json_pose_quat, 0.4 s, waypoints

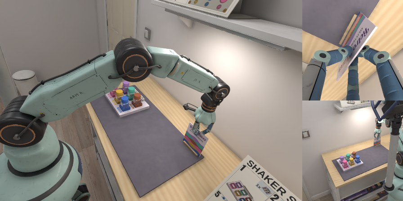R 610 -200 128, 0 0 -100, 100 -1 0, 0, tips 0 -9 147, 6 5 146, -5 4 146. Base. Camera 89 -485 685, 49 64 -60, 84 -54 10
{"arm": {"position": [0.610, -0.200, 0.128], "rotation": [0.001, -0.711, -0.703, 0.000], "gripper": 0.000, "thumb": [0.000, -0.009, 0.147], "index": [0.006, 0.005, 0.146], "middle": [-0.005, 0.004, 0.146]}, "base": [0.000, 0.000, 0.000]}

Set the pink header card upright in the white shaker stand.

{"arm": {"position": [0.605, -0.125, 0.166], "rotation": [0.000, -0.717, -0.697, 0.000], "gripper": 0.015, "thumb": [0.000, 0.011, 0.134], "index": [-0.014, -0.009, 0.130], "middle": [0.016, -0.011, 0.129]}}
